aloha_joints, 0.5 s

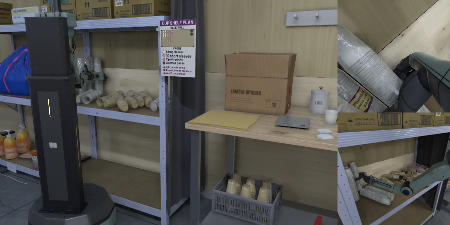R joints -11 40 59 -53 -35 134, 956 95 1003, 90 36 -27, 37 -93 0, 95, tips 14 -2 148, 27 112 150, 5 112 150, -15 108 145. Torso joints 603. Base. Camera -1814 -900 1326, 97 11 -23, 11 -99 -1
[-0.200, 0.696, 1.030, -0.920, -0.607, 2.346, 0.82, 0.014, -0.002, 0.148, 0.027, 0.112, 0.150, 0.005, 0.112, 0.150, -0.015, 0.108, 0.145, 0.603, 0.000, 0.000, 0.000]

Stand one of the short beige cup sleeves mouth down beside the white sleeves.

[-0.199, 0.697, 1.029, -0.919, -0.606, 2.345, 0.71, 0.015, 0.006, 0.149, 0.027, 0.106, 0.150, 0.005, 0.107, 0.150, -0.016, 0.103, 0.145, 0.603, 0.000, 0.000, 0.000]
